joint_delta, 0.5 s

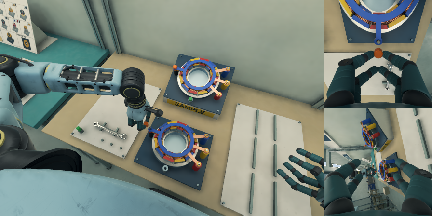R joints 12 104 -66 116 -150 -46 27, 365 -288 1065, 53 80 -26, -14 -22 -97, 69, tips 19 -43 131, 19 43 131, -19 42 131, -19 -42 131. L joints 68 64 -90 128 70 -81 65, 355 211 995, 0 1 -100, -100 1 0, 13, tips 19 15 131, 19 -14 130, -19 -8 129, -19 8 128. Torso joints 842. Base. Camera 118 26 1529, 51 21 -83, 38 -93 0

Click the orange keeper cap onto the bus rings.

R500500500500500500500501t500500500r500500500 L494470498495490495526487t500495499i500507498m500500500r500501500 B500500500
